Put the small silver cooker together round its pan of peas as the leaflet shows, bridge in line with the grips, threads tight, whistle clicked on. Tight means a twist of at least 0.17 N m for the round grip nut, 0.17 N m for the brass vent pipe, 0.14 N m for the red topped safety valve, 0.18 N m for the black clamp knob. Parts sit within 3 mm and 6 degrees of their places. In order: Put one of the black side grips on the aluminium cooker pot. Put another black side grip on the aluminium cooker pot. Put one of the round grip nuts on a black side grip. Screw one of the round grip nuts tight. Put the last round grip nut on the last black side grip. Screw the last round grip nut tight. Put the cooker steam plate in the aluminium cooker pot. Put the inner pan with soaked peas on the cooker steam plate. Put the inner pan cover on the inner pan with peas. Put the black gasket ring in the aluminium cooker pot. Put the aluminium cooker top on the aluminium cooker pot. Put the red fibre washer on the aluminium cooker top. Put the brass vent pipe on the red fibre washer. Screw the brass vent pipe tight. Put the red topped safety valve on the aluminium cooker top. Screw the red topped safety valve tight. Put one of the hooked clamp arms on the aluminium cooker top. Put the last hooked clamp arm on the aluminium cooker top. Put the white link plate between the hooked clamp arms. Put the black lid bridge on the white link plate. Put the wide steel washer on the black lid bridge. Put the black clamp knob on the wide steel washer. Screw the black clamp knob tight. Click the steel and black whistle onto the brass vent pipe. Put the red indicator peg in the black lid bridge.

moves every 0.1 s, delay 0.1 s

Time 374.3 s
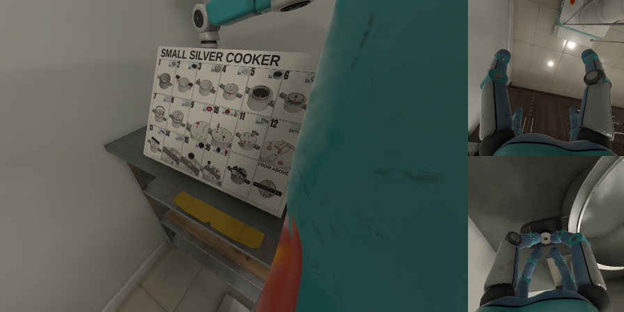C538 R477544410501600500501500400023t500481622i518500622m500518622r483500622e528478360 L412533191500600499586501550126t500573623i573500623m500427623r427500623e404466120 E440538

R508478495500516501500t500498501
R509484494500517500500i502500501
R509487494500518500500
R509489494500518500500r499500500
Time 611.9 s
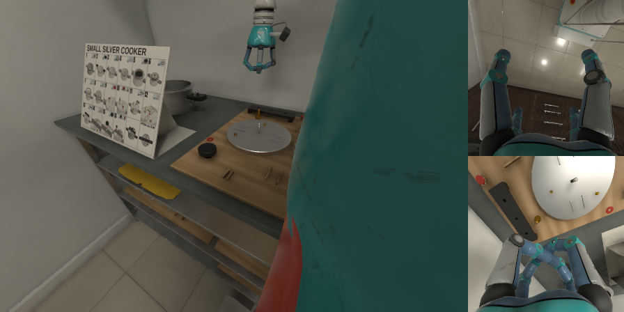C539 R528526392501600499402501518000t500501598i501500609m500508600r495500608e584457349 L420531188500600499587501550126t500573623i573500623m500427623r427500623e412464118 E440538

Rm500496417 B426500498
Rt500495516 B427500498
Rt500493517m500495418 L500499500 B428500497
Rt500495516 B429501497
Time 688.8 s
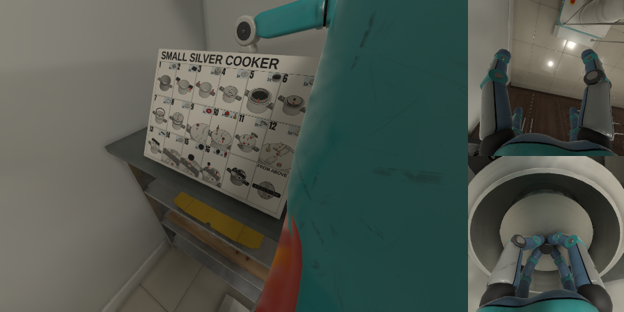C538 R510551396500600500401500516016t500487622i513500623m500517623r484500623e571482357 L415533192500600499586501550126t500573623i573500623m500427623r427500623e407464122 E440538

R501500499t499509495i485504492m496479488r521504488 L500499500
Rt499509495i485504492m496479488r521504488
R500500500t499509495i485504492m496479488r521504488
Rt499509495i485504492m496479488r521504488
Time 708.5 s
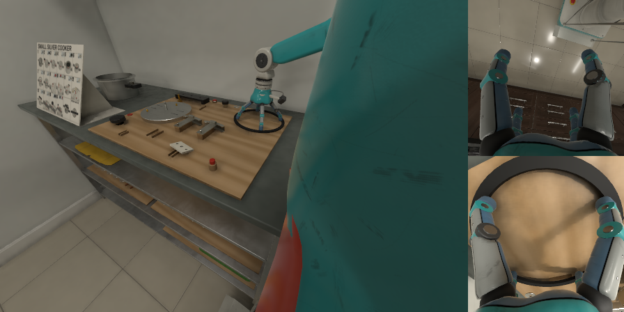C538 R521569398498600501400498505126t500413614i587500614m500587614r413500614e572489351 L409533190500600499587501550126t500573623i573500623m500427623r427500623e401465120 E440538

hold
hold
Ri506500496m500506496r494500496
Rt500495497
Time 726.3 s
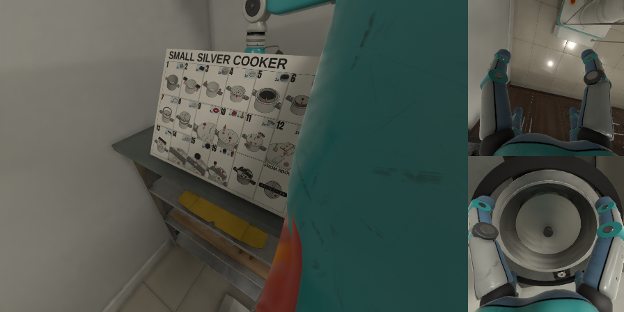C538 R515540395502600499400502504126t500412613i587500614m500586615r413500614e574474355 L413535192500600499586501550126t500573623i573500623m500427623r427500623e405466121 E440538

R498503500
R498503499
R499503499
R500504500
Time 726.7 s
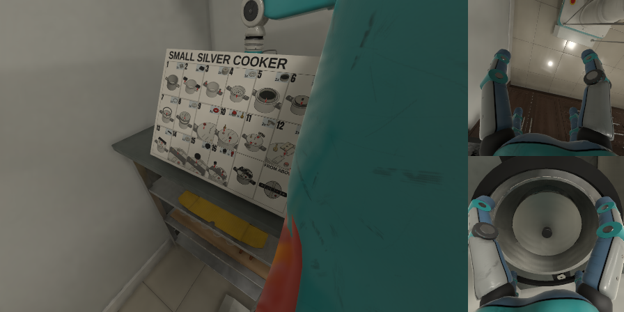C538 R514543395502600499400502504126t500412613i587500614m500586615r413500614e573477356 L413535192500600499586501550126t500573623i573500623m500427623r427500623e405466121 E440538

R500504501
R501503500
R501503500
R501502499
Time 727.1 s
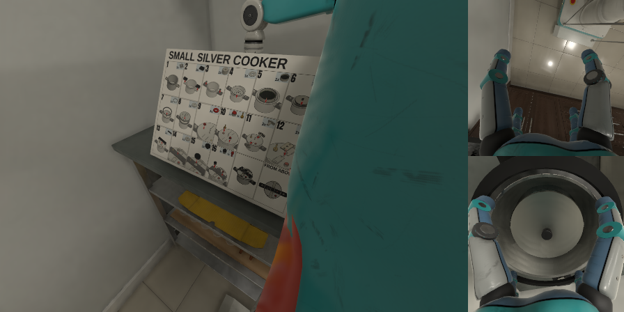C538 R514545395502600499400502504126t500412613i587500614m500586615r413500614e573478356 L413535192500600499586501550126t500573623i573500623m500427623r427500623e405466121 E440538

hold
R501499500
hold
hold
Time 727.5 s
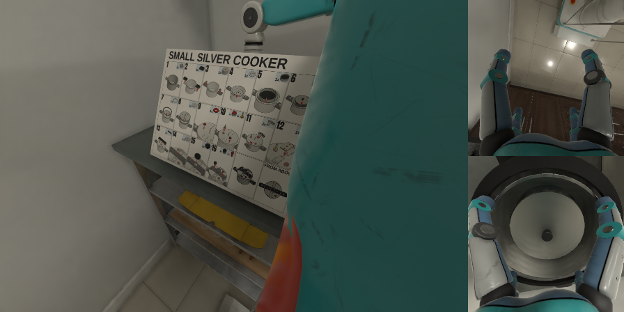C538 R514546395502600499400502504126t500412613i587500614m500586615r413500614e573479355 L413535192500600499586501550126t500573623i573500623m500427623r427500623e405466121 E440538

hold
hold
R500498499
hold
R500498500
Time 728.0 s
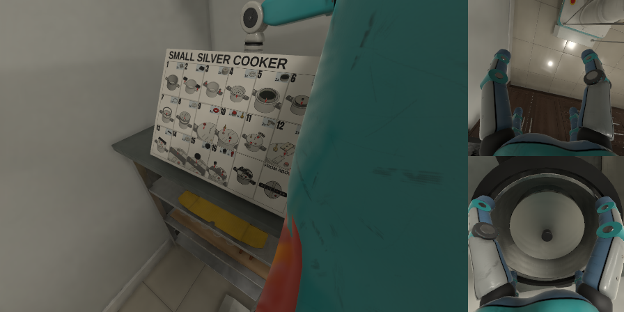C538 R514546395502600499400502504126t500412613i587500614m500586615r413500614e573479356 L413535192500600499586501550126t500573623i573500623m500427623r427500623e405467121 E440538

R500498500
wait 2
R500499500
R499499500
R499499500
R500499500
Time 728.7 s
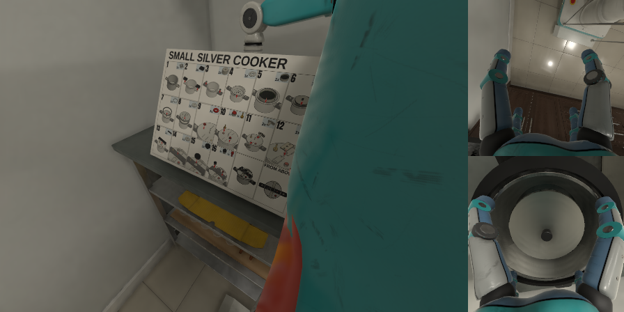C538 R514546395502600499400502504126t500412613i587500614m500586615r413500614e573479356 L413535192500600499586501550126t500573623i573500623m500427623r427500623e405467121 E440538

R500500500
R500500500
R500500500
hold
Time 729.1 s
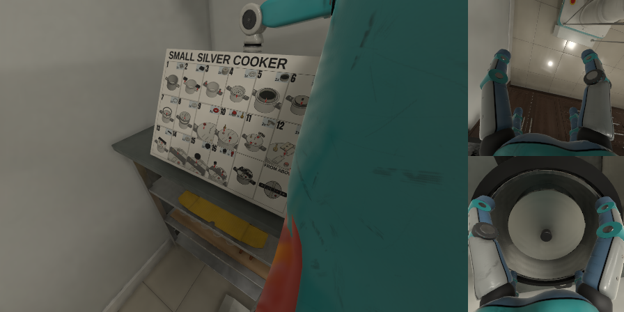C538 R513547396502600499400502504126t500412613i587500614m500586615r413500614e572480356 L413535192500600499586501550126t500573623i573500623m500427623r427500623e405467121 E440538

R500499499
hold
hold
R501500500t500496499m500508495
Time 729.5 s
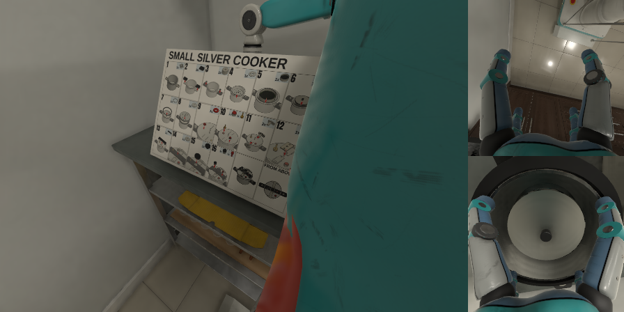C538 R513547396502600499400502504126t500412613i587500614m500586615r413500614e572480356 L413535192500600499586501550126t500573623i573500623m500427623r427500623e405466121 E440538

Rt500496498
R500499500t500494497
R500499500t500490492m500505496
Rt500489491m500506496
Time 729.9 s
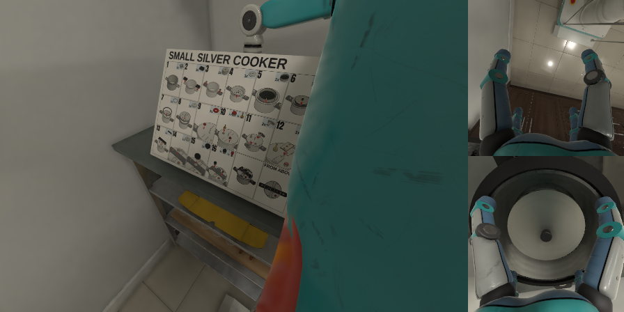C538 R513547396501600499400501504126t500413614i587500614m500586615r413500615e572480356 L413535192500600499586501550126t500573623i573500623m500427623r427500623e405467121 E440538

Rt500488491 L500499500
hold
hold
Rt500495495m500506496
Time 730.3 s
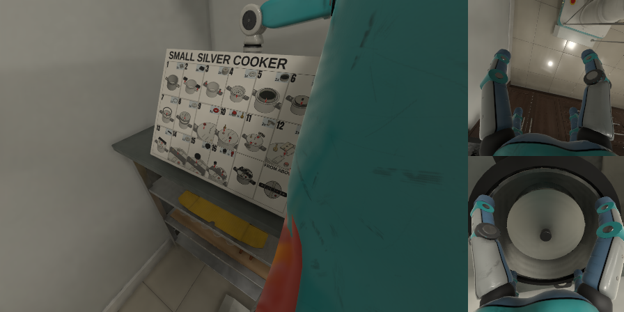C538 R513547396501600499400501504126t500411614i586500614m500584617r413500615e572480356 L413535192500600499586501550126t500573623i573500623m500427623r427500623e405467121 E440538

Rt500491492
hold
Rt500492493
hold
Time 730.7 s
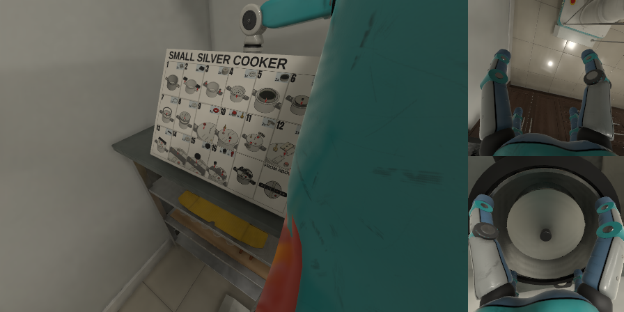C538 R513547396501600499400501504126t500410613i586500614m500584617r413500615e572480356 L413535192500600499586501550126t500573623i573500623m500427623r427500623e405467121 E440538

Rm500505497
Rt500500499i493500505m500490506r510500506
Rt500508505i489500507m500488506r514500508
Rt500513509i489500507m500492504r514500508
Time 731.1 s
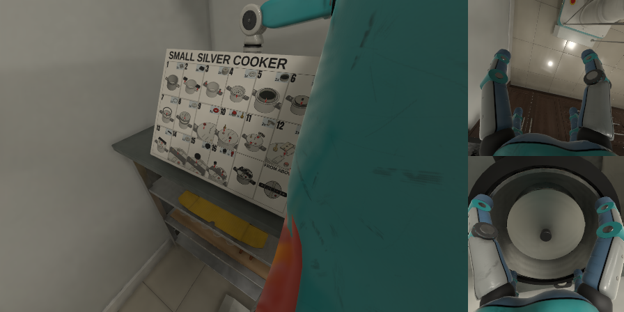C538 R513547396501600499400501504126t500410612i585500616m500582618r416500616e572480356 L413535192500600499586501550126t500573623i573500623m500427623r427500623e405467121 E440538

Rt500511508i489500506m500497501r506500503
Rt500511507i497500502r504500502
Rt500503502i497500502m500498501r503500502
Rt500503502i498500502m500499501
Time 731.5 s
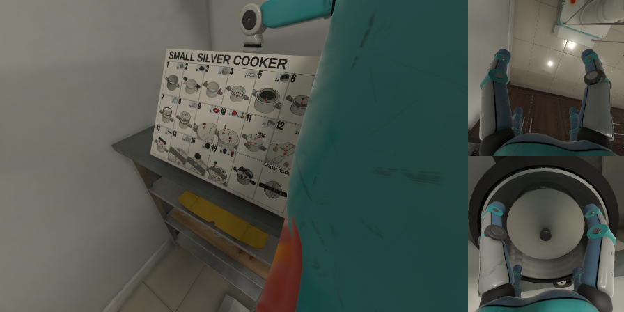C538 R513547396501600499400501504126t500422620i574500622m500582618r425500621e573480356 L413535192500600499586501550126t500573623i573500623m500427623r427500623e405467121 E440538

Rt500502501i497500501
Rt500503502m500499501
Rt500502500i494500502m500493503r505500502
Rt500507502i486500504m500484506r514500504
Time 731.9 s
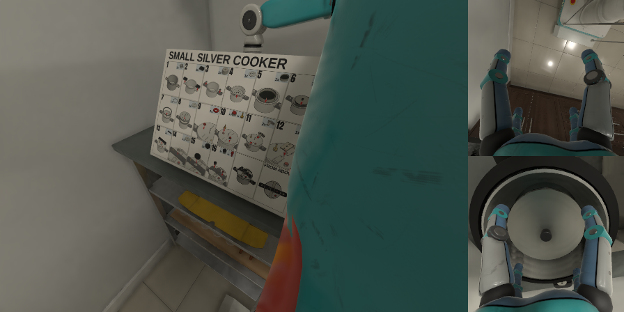C538 R513547396501600499400501504126t500426623i572500623m500582618r428500623e572480356 L413535192500600499586501550126t500573623i573500623m500427623r427500623e405467121 E440538

R500499500t500513503i477500505m500475508r523500505
R502495499t500512503i479500504m500475508r522500504
R505490498i485500502m500476508
R509483498500501499500t500491497i519500495m500493504r482500495
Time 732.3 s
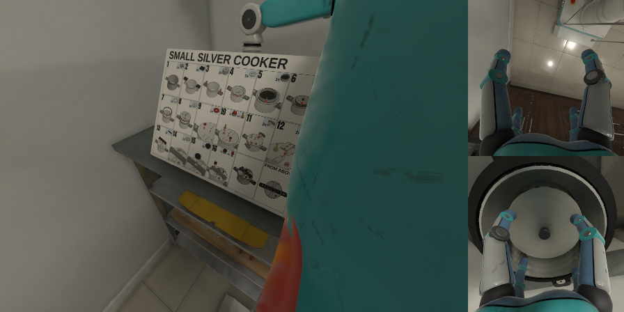C538 R513546396501600499400501504126t500437626i553500628m500577620r447500628e573480356 L413535192500600499586501550126t500573623i573500623m500427623r427500623e405467121 E440538

R512479498500503500500t500489497m500498502
R515480497500505500500i521500495m500507499
R519484497500507500500m500504499
R521485498500508500500t500498500m500502499
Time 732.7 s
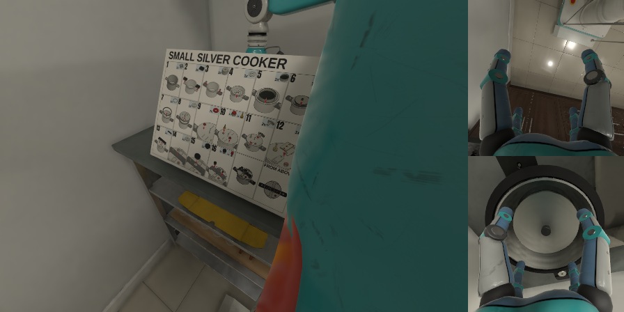C538 R517539395501600499400501508126t500429623i569500624m500570624r432500624e576472355 L413535192500600499586501550126t500573623i573500623m500427623r427500623e405467121 E440538

R520486499500507500500
R516488499500505500500
R511491499500503500500t500501500
R505495499500502500500t500501500
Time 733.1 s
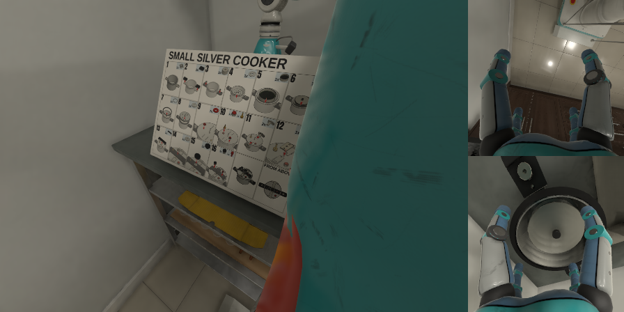C538 R525534394501600499402501518126t500427623i572500623m500571623r429500623e580460351 L413535192500600499586501550126t500573623i573500623m500427623r427500623e405467121 E440538

hold
hold
hold
R501498500
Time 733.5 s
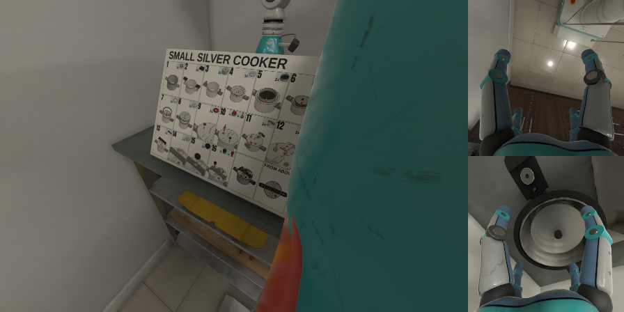C538 R526533394501600499402501520126t500428623i572500623m500571623r429500623e580456351 L413535192500600499586501550126t500573623i573500623m500427623r427500623e405467121 E440538

hold
B495500500
B487500499
B478500498
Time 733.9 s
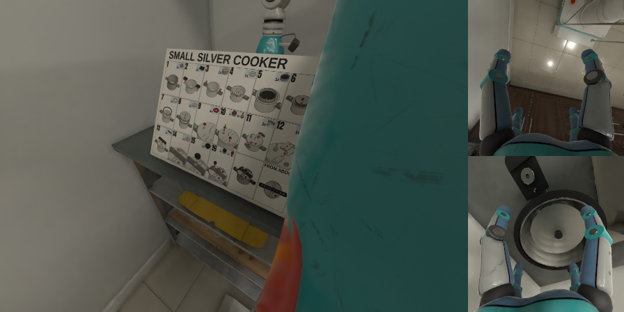C538 R526533394501600499402502520126t500428623i572500623m500571623r429500623e581456350 L413535191500600499586501550126t500573623i573500623m500427623r427500623e406467121 E440538

B470500496
B462501494
B455501493
B449501494
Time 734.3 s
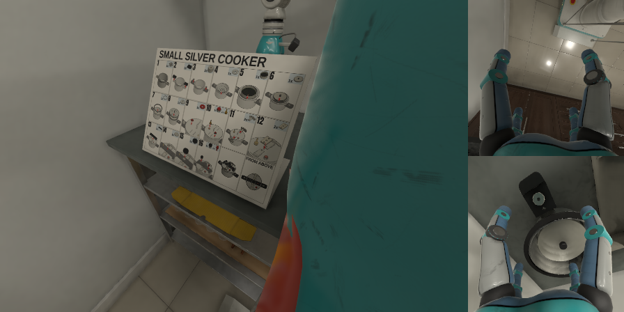C538 R531530399501600499402501519126t500428623i572500623m500572623r429500623e585453355 L418532196500600499586501551126t500573623i573500623m500427623r427500623e411464125 E440538

B443501494
B437501494
B434501494
B431501495
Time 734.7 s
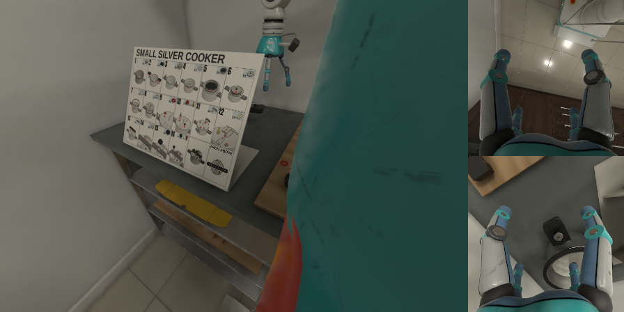C538 R532533393501600499402501520126t500428623i572500623m500572623r429500623e585455349 L419535190500600499586501550126t500573623i573500623m500427623r427500623e411466120 E440538

B430501495
B430501495
B431501496
B433501496
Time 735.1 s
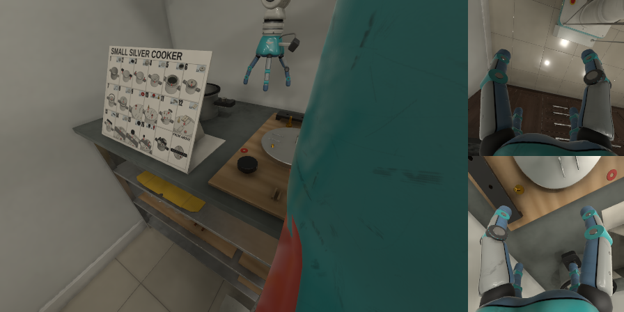C538 R530529392501600499402501520126t500428623i572500623m500571623r429500623e583452349 L416531190500600499586501550126t500573623i573500623m500427623r427500623e408463120 E440538

B436501496
B441501497
B446501498
B452500498
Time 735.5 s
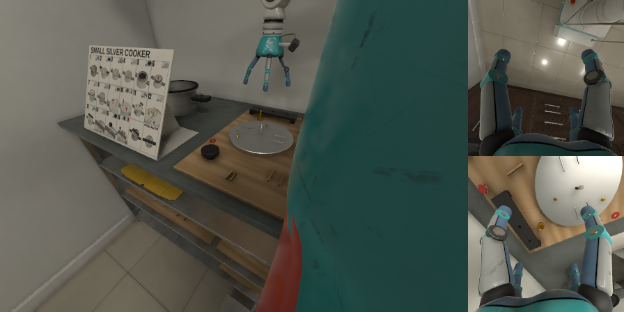C538 R532534392501600499402501520126t500428623i572500623m500571623r429500623e586457349 L419536190499600499586501551126t500573623i573500623m500427623r427500623e411467119 E440538

B460500499
B467500498
B475500498
B484500499
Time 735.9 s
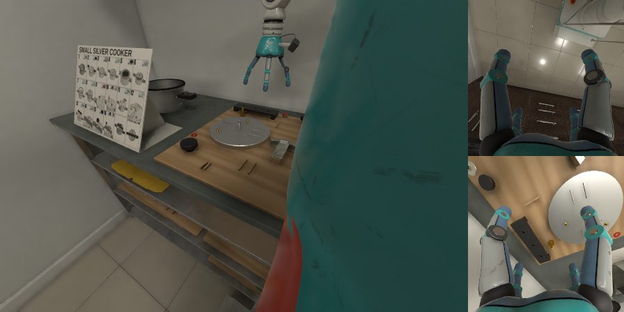C537 R530530396501600499402501519126t500428623i572500623m500571623r429500623e584453353 L419532192499600499586501551126t500573623i573500623m500427623r427500623e412464122 E440538

hold
hold
hold
hold
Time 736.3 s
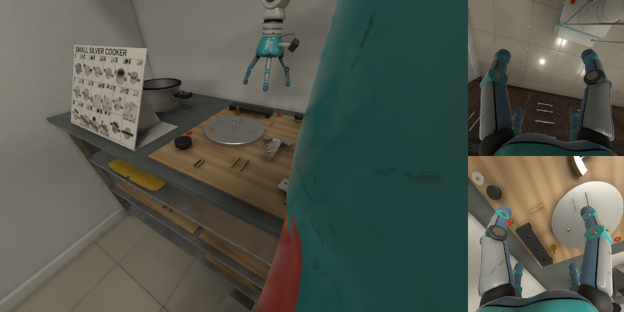C538 R526532395501600499402501520126t500428623i572500623m500571623r429500623e580455352 L414534193499600499586501551126t500573623i573500623m500427623r427500623e406465122 E440538

hold
hold
hold
hold
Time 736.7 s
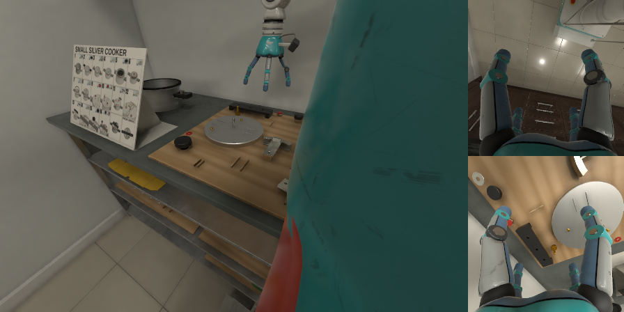C538 R527532395501600499402501520126t500428623i572500623m500571623r429500623e580455352 L414534193500600499586501551126t500573623i573500623m500427623r427500623e406465122 E440538

hold
hold
Rr499500500
Rt500499500m500501500 L500499500
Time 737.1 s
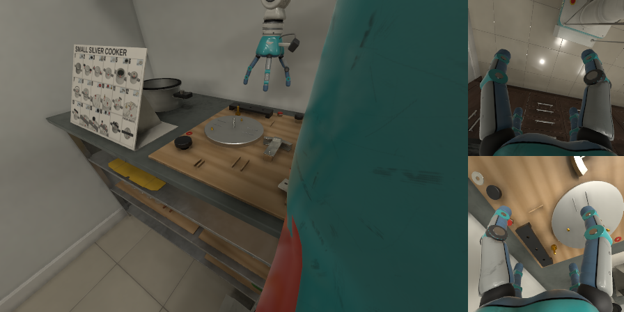C538 R525532395501600499402501519126t500428623i572500623m500571623r429500623e578455352 L413534192500600499586501551126t500573623i573500623m500427623r427500623e405466121 E440538

Ri501500500r499500500
hold
hold
hold
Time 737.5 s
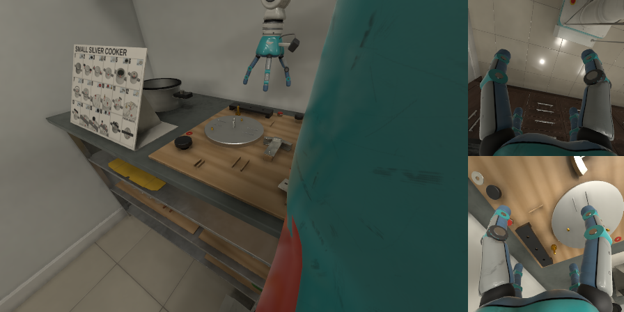C538 R525532395501600499402501519126t500427623i573500623m500573623r427500623e579455352 L413534192500600499586501551126t500573623i573500623m500427623r427500623e405466121 E440538

hold
hold
hold
hold
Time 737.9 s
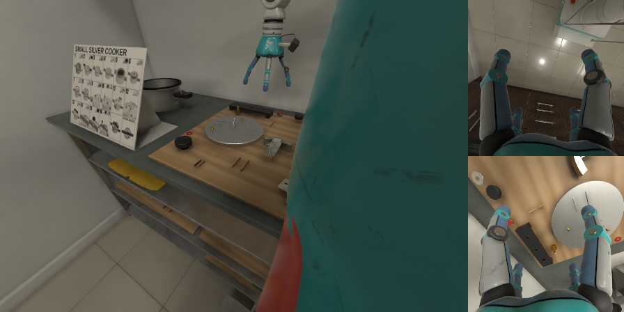C538 R525532395501600499402501519126t500427623i573500623m500573623r427500623e579455352 L413534192500600499586501551126t500573623i573500623m500427623r427500623e405466121 E440538

hold
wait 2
R497499498500504500500t500502500i498500500m500498500r503500500
R492500495500508500500t500511500i489500500m500489500r511500500
R486503491500512500500t500512500i488500500m500489500r512500500
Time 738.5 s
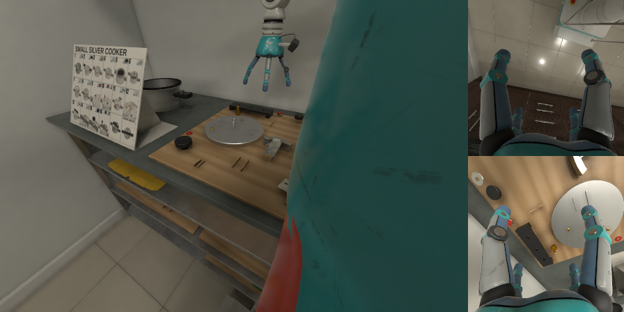C538 R524532395501600499402501521126t500428623i572500623m500572623r428500623e579456352 L413534192500600499586501551126t500573623i573500623m500427623r427500623e405466121 E440538

R482505488500515500500t500511499i489500499m500490499r511500499
R481504487500517500500t500507499i490500499m500490499r511500499
R482504487500517500500t500506500i489500500m500489500r511500500
R482504487500517500500t500505500i488500500m500488500r513500500
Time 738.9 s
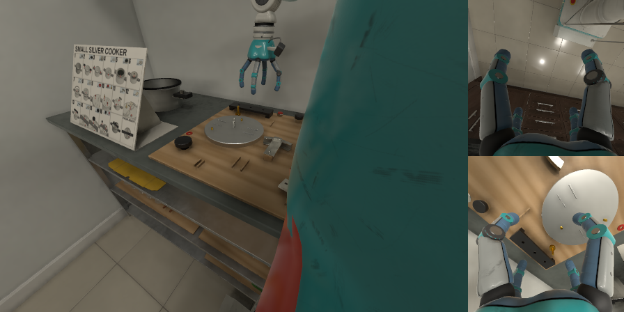C538 R517535390501600499409501542104t500441623i558500623m500559623r443500623e577463354 L413534192500600499586501551126t500573623i573500623m500427623r427500623e405466121 E440538

R481504488500517501500t500505500i488500500m500488500r513500500
R481503488500517501500t500506500i488500500m500488500r512500500
R481503487500517500500t500508500i488500500m500488500r512500500
R480505487500517500500t500509500i488500500m500488500r512500500
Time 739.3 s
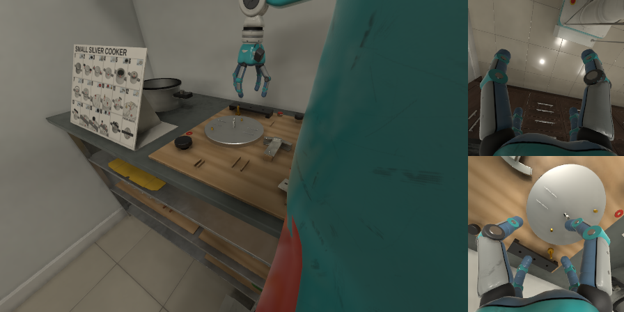C538 R509537385500600499423501564084t500448623i544500623m500545623r457500623e574470356 L413534192500600499586501551126t500573623i573500623m500427623r427500623e405466121 E440538

R479508488500516500500t500509500i488500500m500488500r512500500
R482515491500512500500t500510500i488500500m500488500r512500500
R486522495500508500500t500512500i489500500m500489500r505500500
R492521498t500512500i495500500m500495500r505500500
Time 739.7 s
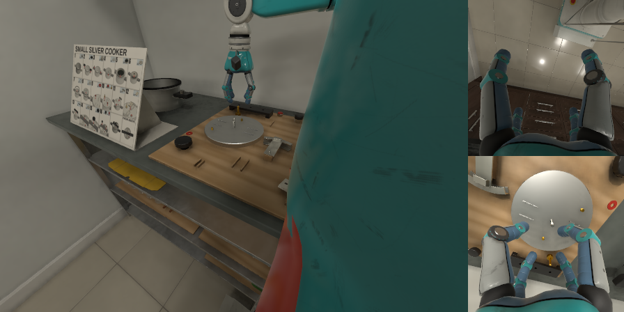C538 R500542380500600499439501579060t500459623i531500623m500531623r470500623e569479358 L413534192500600499586501551126t500573623i573500623m500427623r427500623e405466121 E440538

R496515499t500512500i496500500m500495500r504500500
R499508499t500501499i496500499m500496499r504500499
Rt500505498i489500496m500489496r511500496
Rt500503500i499500500m500499500r501500500
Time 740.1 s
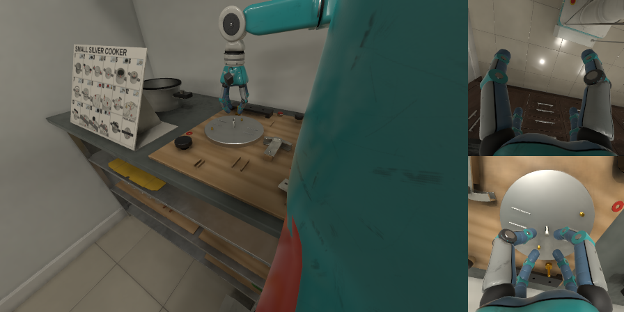C538 R498549379501600499442501581040t500472623i524500623m500524623r475500623e566485358 L413534192500600499586501551126t500573623i573500623m500427623r427500623e405466121 E440538

Rt500507499i494500498m500494498r506500498
Rt500510497i490500496m500490496r510500496
Rt500499501i502500501m500502501r498500501
Rt500499502i507500503m500507503r494500503
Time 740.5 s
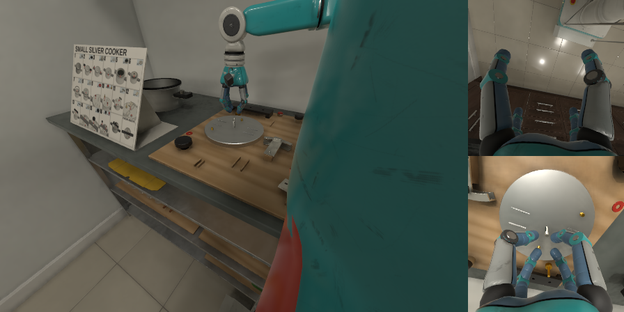C538 R498549379500600499442501581027t500478621i517500621m500517621r483500621e566485358 L413534192500600499586501551126t500573623i573500623m500427623r427500623e405466121 E440538

R501498500m500509503
Ri505500501
Ri502500500
Rr499500500
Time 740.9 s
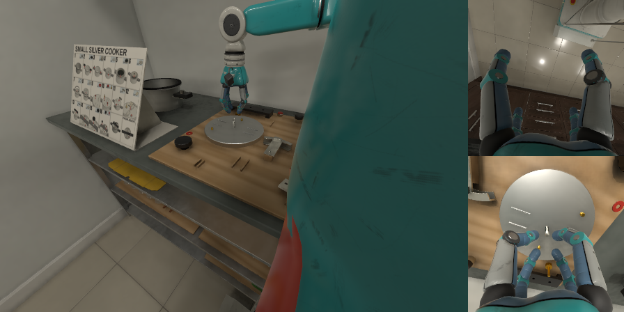C538 R498549379500600499442501581033t500476623i523500623m500523623r477500623e566485358 L413534192500600499586501551126t500573623i573500623m500427623r427500623e405466121 E440538

hold
R501499500
R501502500
R501504500
